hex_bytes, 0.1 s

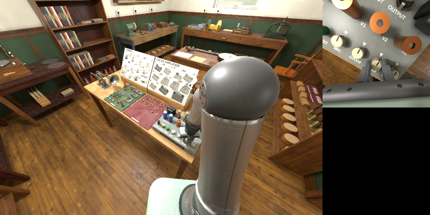R 161 636 335, -1 100 8, 100 1 1, 25. Head 5 46. Camera 718, 0 72 70, 100 0 0

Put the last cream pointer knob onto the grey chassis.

7FE7FB817800800800D91800800
